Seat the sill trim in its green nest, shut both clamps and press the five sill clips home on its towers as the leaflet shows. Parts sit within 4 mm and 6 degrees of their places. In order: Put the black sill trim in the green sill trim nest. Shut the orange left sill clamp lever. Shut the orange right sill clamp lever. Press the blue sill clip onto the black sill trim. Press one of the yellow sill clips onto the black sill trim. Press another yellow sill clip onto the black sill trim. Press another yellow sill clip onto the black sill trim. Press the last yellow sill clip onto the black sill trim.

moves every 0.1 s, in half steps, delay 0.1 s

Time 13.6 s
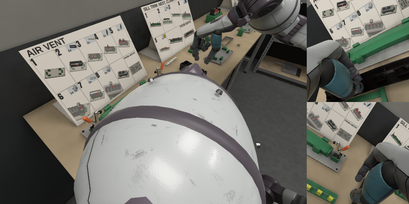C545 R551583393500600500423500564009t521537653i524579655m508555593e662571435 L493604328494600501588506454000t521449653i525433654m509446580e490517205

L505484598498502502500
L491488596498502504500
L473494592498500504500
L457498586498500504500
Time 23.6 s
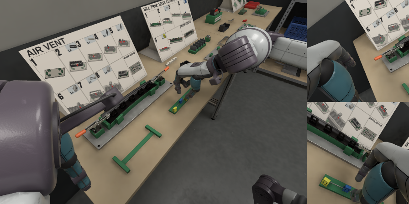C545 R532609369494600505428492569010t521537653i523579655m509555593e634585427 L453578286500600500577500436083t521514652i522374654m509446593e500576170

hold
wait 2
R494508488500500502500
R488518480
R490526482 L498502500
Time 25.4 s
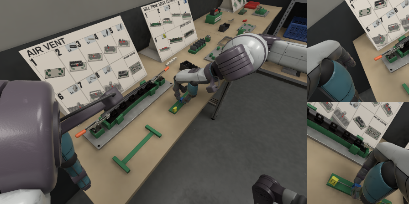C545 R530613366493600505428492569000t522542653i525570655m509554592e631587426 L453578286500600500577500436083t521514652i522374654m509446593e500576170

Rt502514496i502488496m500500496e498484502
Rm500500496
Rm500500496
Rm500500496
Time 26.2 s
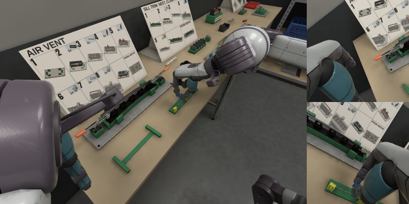C545 R528608366493600505428492569000t521544653i525570655m509554582e628582426 L453578286500600500577500436083t521514652i522374654m509446593e500576171

R406472483500502500500m500501498e424448469
R398478483500504500500e420472461 Le502498498
R396482483e424456457
R396484485500502502500e430444456
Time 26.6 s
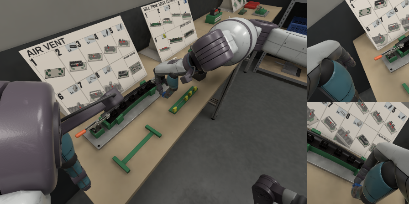C545 R508602363495600505430493571000t521544653i524570655m509555579e613571419 L453578286500600500577500436083t521514652i522374654m509446593e500575170

R398486485500502502500e432460454
R396492483498502502500e430484448
R398498483e432494444
R414506485500502502500e444498450 L500500500
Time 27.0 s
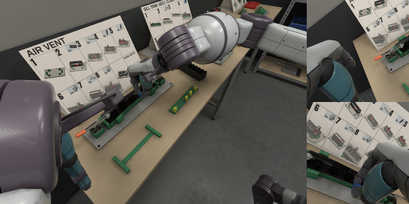C545 R486599359496600505431494572000t521544653i524570655m509555579e597562409 L453578286500600500577500436083t521514652i522374654m509446593e500575170

R434506486
R456510488
R470512492
R484510496
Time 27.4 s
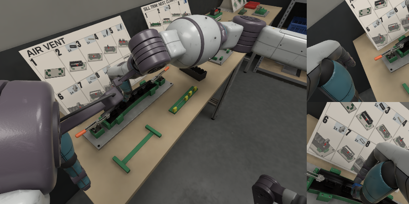C545 R471600356496600505432494573000t521544653i524570654m509555579e587562400 L453578286500600500577500436083t521514652i522374654m509446593e500575170

hold
R502500500500502502500
R502500500
hold
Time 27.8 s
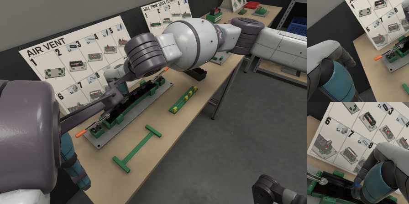C545 R469602356495600505432493573000t521544653i524570654m509555579e586563398 L453578286500600500577500436083t521514652i522374654m509446593e500575170

hold
hold
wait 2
R502504500
R504508500
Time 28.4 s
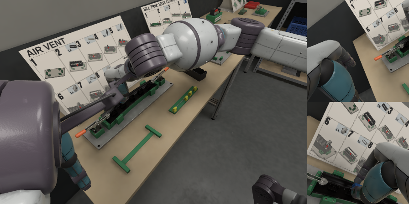C545 R469602356494600505433493573000t521544653i524570654m509555579e586563398 L453578286500600500577500436083t521514652i522374654m509446593e500575170

R504510498
R502512498
R502512498
R500510500
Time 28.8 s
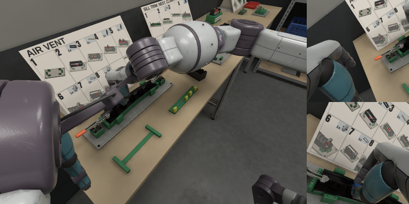C545 R470604355495600505433493573000t521544653i524570654m509555579e586564399 L453578286500600500577500436083t521514652i522374654m509446593e500575170

R500506500
hold
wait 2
R500502500
R500508500
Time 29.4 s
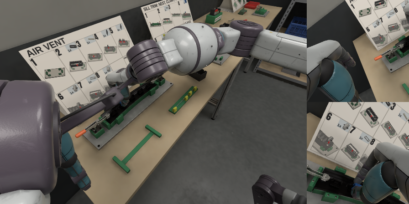C545 R470605355495600505433493573000t521544653i524570654m509555579e586565399 L453578286500600500577500436083t521514652i522374654m509446593e500575170

R500512502
R500514502
R500512502e502500502
R500514502
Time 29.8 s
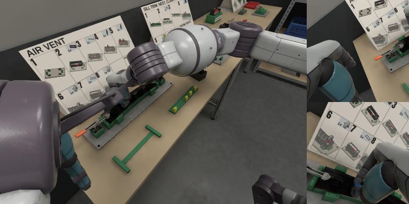C545 R470607355494600505432493573000t521544653i524570654m509555579e586567399 L453578286500600500577500436083t521514652i522374654m509446593e500575170

hold
hold
R500506500
R502500500
R500496500
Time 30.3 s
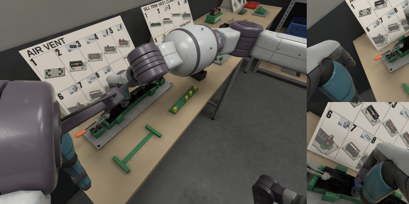C545 R470607355494600505433493573000t521544653i524570654m509555579e586566399 L453578286500600500577500436083t521514652i522374654m509446593e500575170

R500494500
hold
Rt503514496i502488496m500501500
R502494500
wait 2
R500498500t502509497i501492497
R500500500t500502499i500498499
Rt500499500i500501500
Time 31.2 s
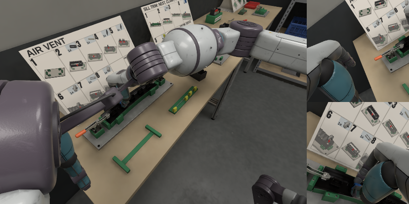C545 R470607355495600505432493573000t521543653i524571655m509556579e586566399 L453578286500600500577500436083t521514652i522374654m509446593e500575170

R500496500
R502480500t500499500i500501500
R506466500i500501500
R530468506t500496500i499505500m500499501e520480520
R560480516t500495500i499507500m500498505e540486538
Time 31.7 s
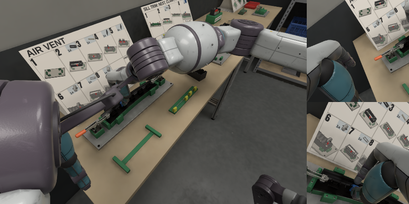C545 R471603355494600505433493573002t521542653i524572655m509556579e587564399 L453578286500600500577500436083t521514652i522374654m509446593e500575170

R588488525m500496507e560496554
R604492529500502500500m500499508e570502560
R612500529e576508561
R612504529m500500504e580508557
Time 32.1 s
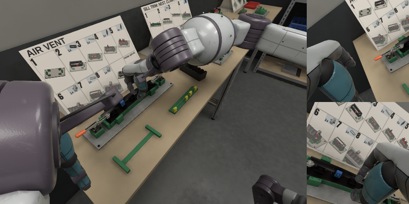C545 R487599360493600505433492574008t521538653i523579655m509553586e598563410 L453578286500600500577500436083t521514652i522374654m509446593e501575170

R612508529500502496500m500500503e582510551
R612512529m500500503e584510547
R610518529m500500503e586514545
R606520527500502498500m500501502e586514541
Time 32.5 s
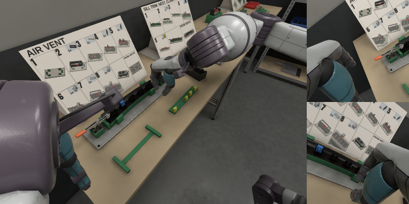C545 R511601366493600506434491574009t521537653i523579655m509553590e616565421 L453578286500600500577500436083t521514652i522374654m509446593e501575170

R598526525m500501502e582516533
R588532521500502496500e578518527
R570532518e562518520
R550526512e544514514
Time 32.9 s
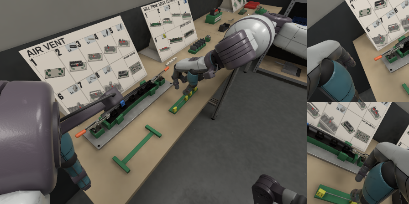C545 R532606372493600506435491575009t521537653i523579655m509554593e635569429 L453578286500600500577500436083t521514652i522374654m509446593e500575170

R526520504e522510506
hold
hold
hold
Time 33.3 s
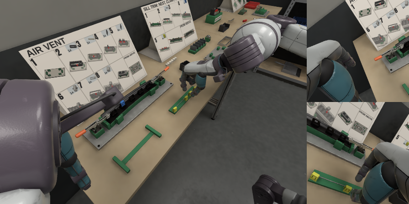C545 R539609373494600506435492575009t521537653i523579655m509554593e641570431 L453578286500600500577500436083t521514652i522374654m509446593e501575170

R500500502500502500500
R498502500
R494512492498502500500
R490524486498502500500
